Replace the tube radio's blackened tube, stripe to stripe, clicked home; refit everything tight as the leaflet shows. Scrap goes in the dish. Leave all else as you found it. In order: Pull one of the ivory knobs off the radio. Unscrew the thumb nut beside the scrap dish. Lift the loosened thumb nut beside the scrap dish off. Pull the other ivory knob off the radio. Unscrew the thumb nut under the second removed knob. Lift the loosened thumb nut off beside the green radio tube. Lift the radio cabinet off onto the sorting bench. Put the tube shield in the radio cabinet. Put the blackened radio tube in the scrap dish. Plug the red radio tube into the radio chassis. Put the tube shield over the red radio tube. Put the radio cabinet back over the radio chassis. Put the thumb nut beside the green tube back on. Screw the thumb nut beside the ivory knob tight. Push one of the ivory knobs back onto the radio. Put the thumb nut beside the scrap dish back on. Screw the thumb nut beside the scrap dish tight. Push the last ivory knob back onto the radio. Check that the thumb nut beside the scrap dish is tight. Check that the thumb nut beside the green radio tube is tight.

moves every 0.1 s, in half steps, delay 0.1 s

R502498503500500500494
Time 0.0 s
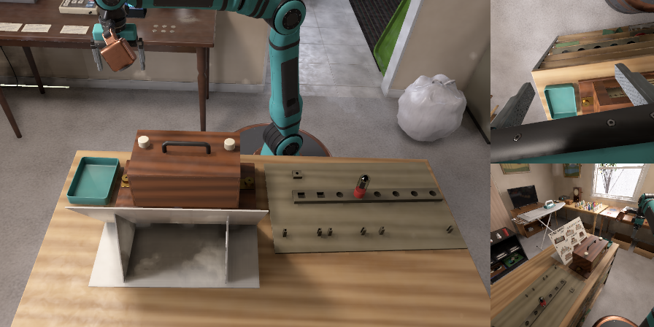C546 R417675508500600500599500510110

R509500488503514498500
R517504470505538494490
R528510444509562488500
R535514427512582483492
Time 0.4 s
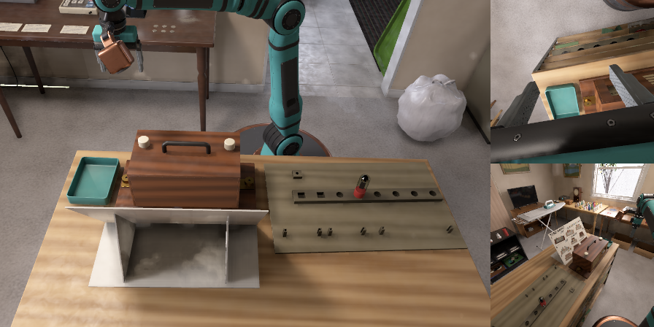C546 R419675505503600502600497496096

R541518417514594482500
R542518412516598481492
R545518409516600481500
R545518409514602479493
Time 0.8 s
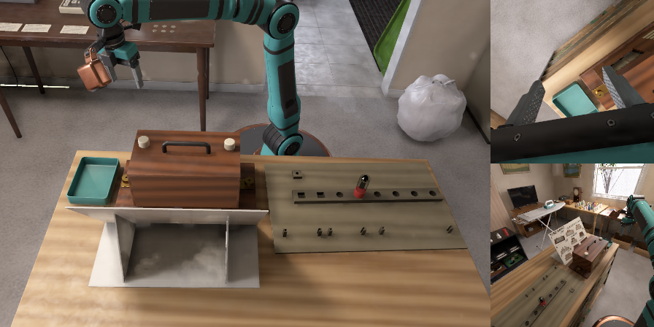C546 R425678492514599506585491449080

R545518407514602479500
R544516408514602479492
R544516405516602481500
R544516405516602481492
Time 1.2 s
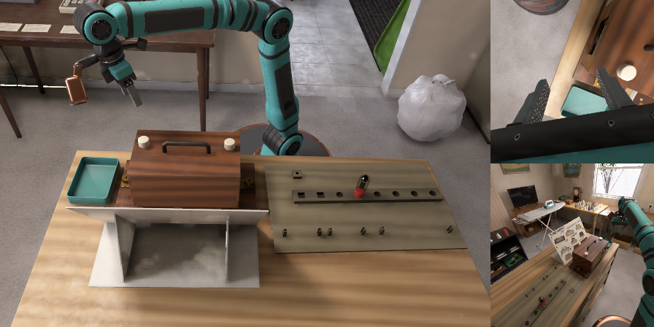C546 R431681477527596502546489412065

R543518403514602479500
R541518405514600479495
R539516409514594479500
R535514419512584483500
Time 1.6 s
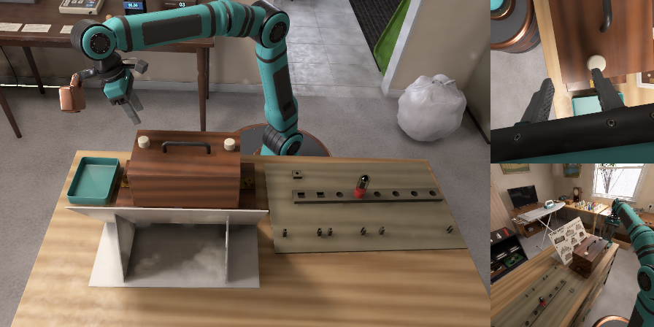C546 R436684464535594495501494400052

R527510440509564486500
R517504462506540491500
R508500484502520496500
hold
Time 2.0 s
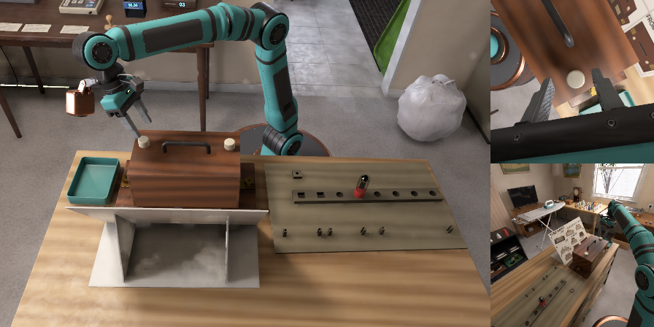C546 R440686455539591487467500405052

hold
hold
R501500502500500500497
R502512503
R501528504500500500494
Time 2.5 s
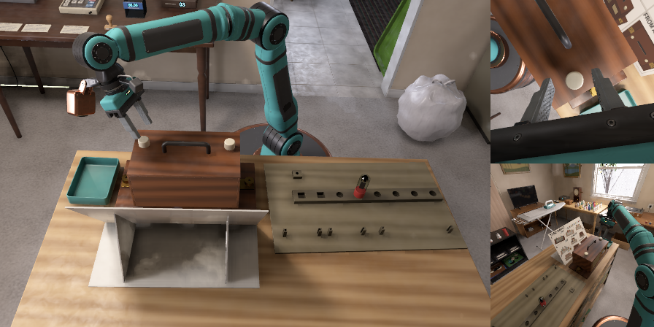C546 R440687454538591487466501406052

R499542506
R499548506498498501500
R499546506
R501538504
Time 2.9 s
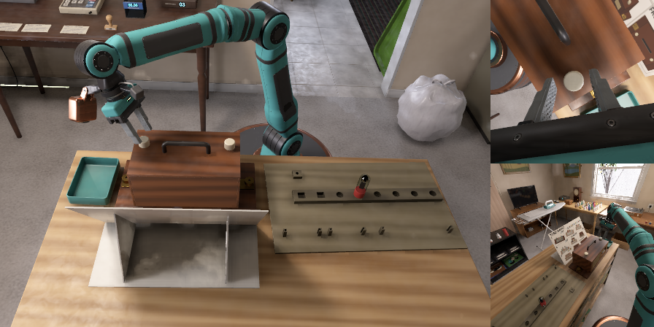C546 R440693455538591487467500406046

R502526503
hold
hold
R501498502500500500460
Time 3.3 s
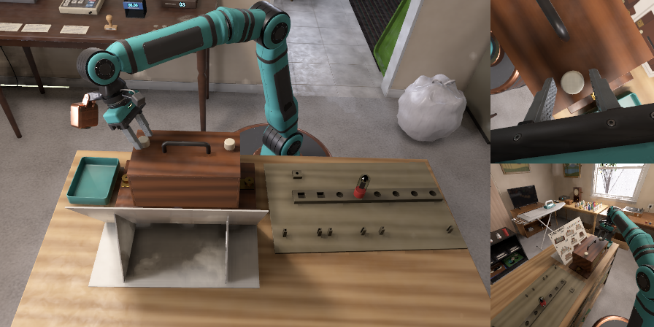C546 R440697455538591487467500405046

R502496503500500500460
R501496502500500500460
R502496503500500500490
R502496503500500500490
R502496503500500500490
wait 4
R502484503
R502472503
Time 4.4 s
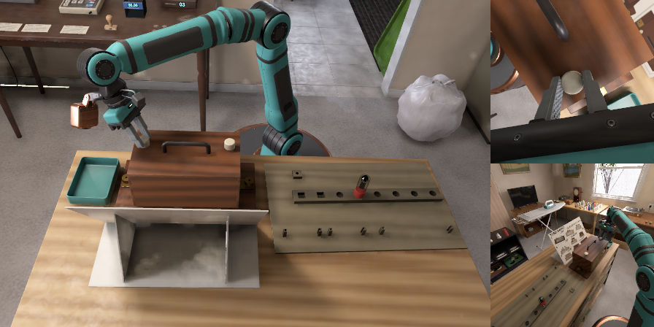C546 R440697455538591487467500406029

R502460503
R501458502
R501470502
hold
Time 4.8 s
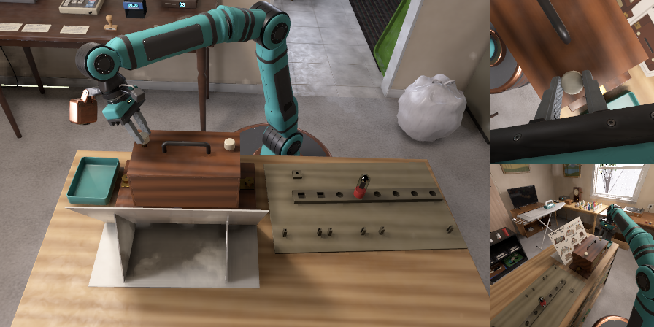C546 R440693455538591487467500406029

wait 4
R502496503
R504494505
hold
hold
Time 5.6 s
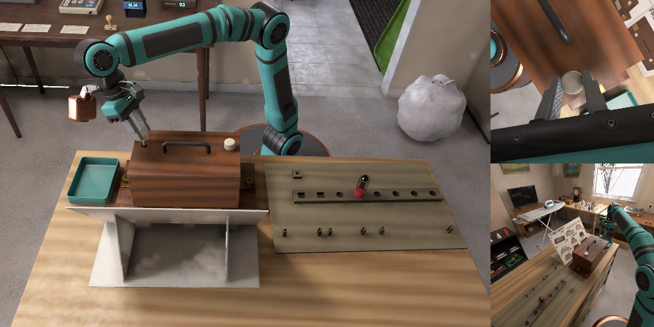C546 R440691455538591487467500405029

hold
hold
R476496518
R449498533
R420514550
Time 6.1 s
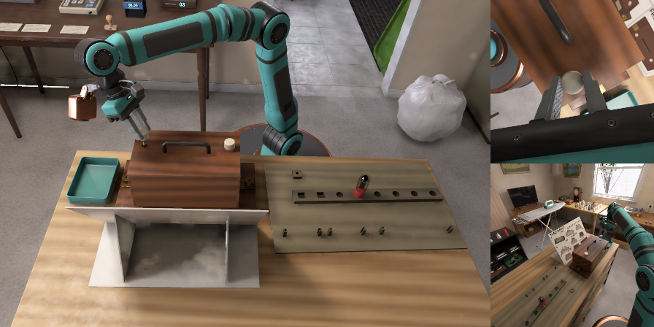C546 R440690455538591487467500405029

R409536558
R424578549
R452612533
R480640517
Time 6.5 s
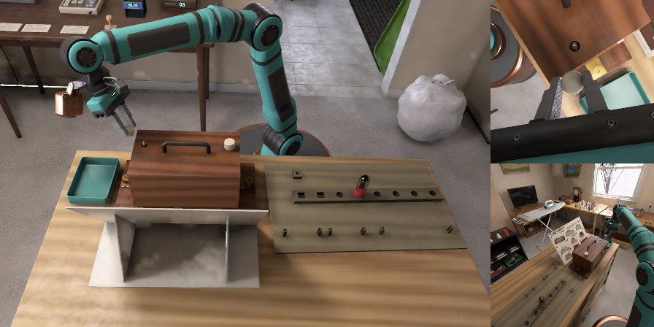C546 R426697463539591487467500406029

R493650508
R499644506
R501626504
R502596503
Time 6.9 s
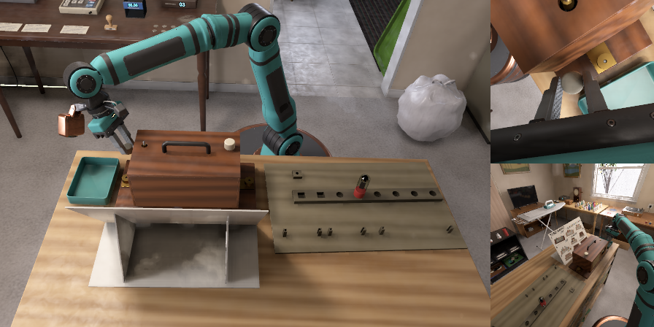C546 R424717464539591487467500405029

R502568503500500503516
R502538503
hold
R501504502500500500500
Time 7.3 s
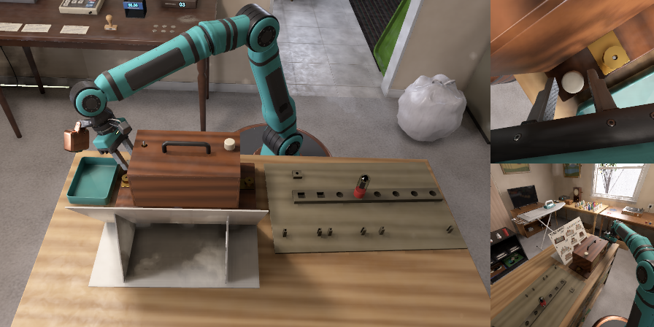C546 R424730465538591487467500405045

hold
R501498502
hold
hold
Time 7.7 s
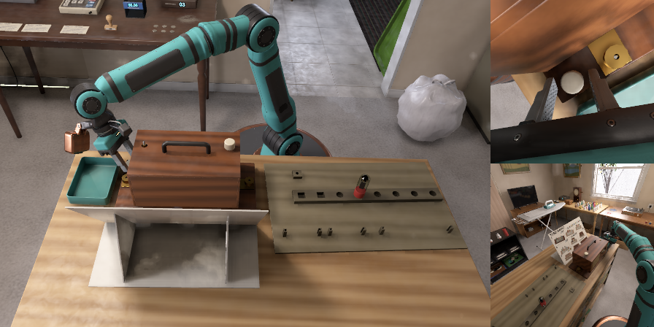C546 R424731465539591487467500405045

R503472500
R502448493500506500503
R503440463498530497500
R503452433496556495493
R502480416494570492500
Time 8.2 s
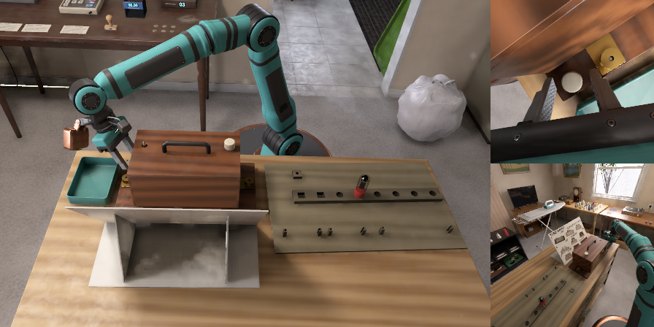C546 R424726463538591486464500407048

R502506419494570492500
R501528442495550494500
R501540467
R502536486
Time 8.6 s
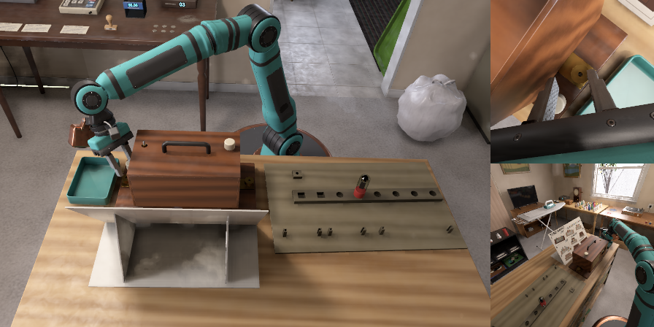C546 R424725451534589471435500424041

R500522497498504501503
hold
R502500503500500500495
R502498503500500500500
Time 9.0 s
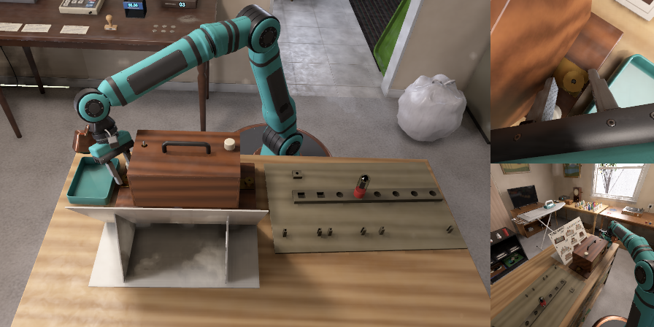C546 R424730449533589469431500428044

hold
hold
R501496502
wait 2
R500498500
R500498500500500500481
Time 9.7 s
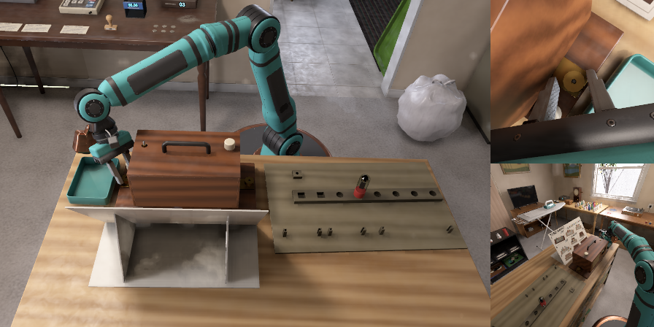C546 R424730449533589469431500428039

hold
R503498500
hold
R503498500500494500500
R500498500500460500500
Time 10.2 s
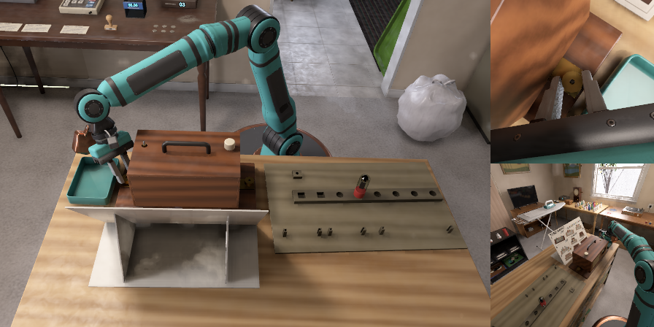C546 R424730449533589469431500428027

R498498497500418500490
R499498498500376500500
R500498500498350501500
R501498502497338500500
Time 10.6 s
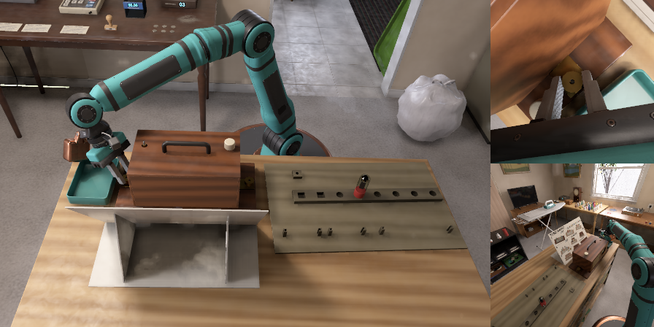C546 R424730449541589482457501410027

R501498502497336500500
R502498503496348498500
R502498503496372498500
R504498502498412497500
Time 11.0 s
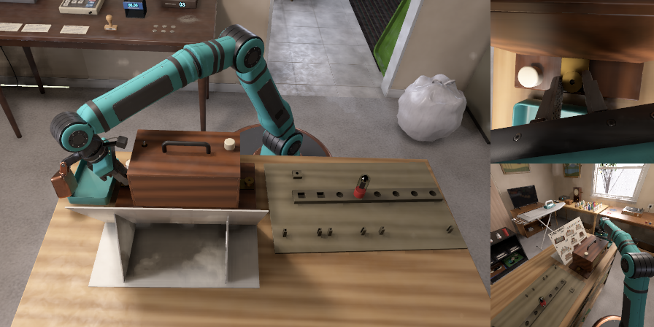C546 R424730450541589519539502408027

R503498500498458497515
R503500500498518497510
R504500499496572498500
R503498500497618500500
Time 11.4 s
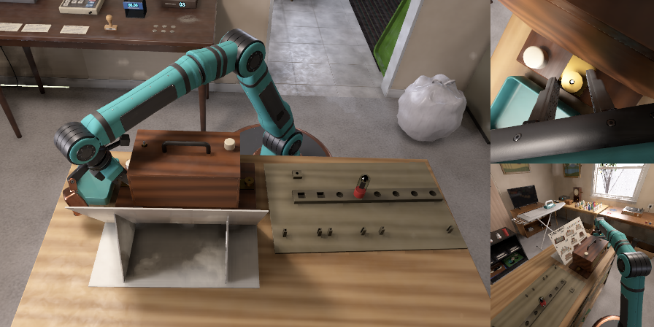C546 R424730450534589530565501424037

R503496500497646500500
R503494498500660500500
R502494499499666498500
R500494497499658498500
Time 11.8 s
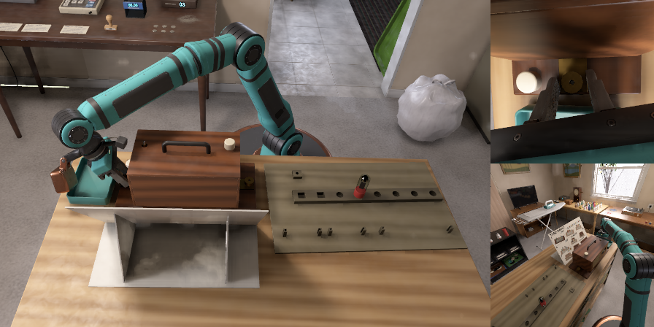C546 R424730450545589504508500400037

R499494498499642498500
R500496500499600498500
R500496500500552500482
R497498500498484501500
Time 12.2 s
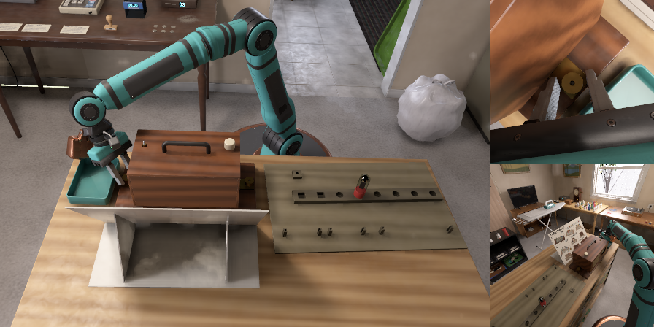C546 R424730449534589470434500425037

R495498496498426501500
R496498498498378501500
R497498500498350501500
R498498501498336501500
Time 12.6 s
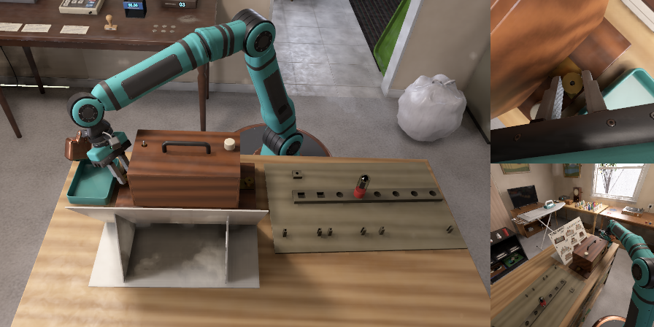C546 R424730449541589480454501411027

R498498501497334500500
R500498503497342500490
R501498502496360498500
R504498502498400497500
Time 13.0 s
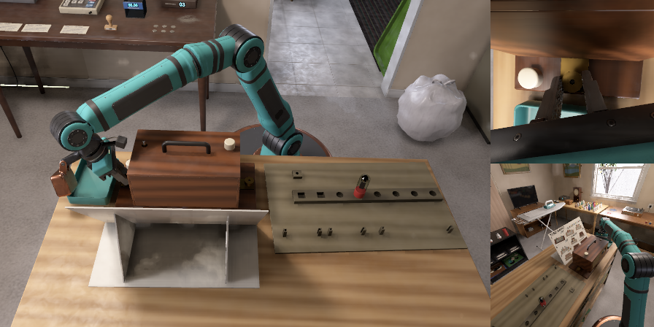C546 R424730450540589522546501411026

R504498502498450497512
R506498501497516500500
R506498501497576500500
R503496500498622501500
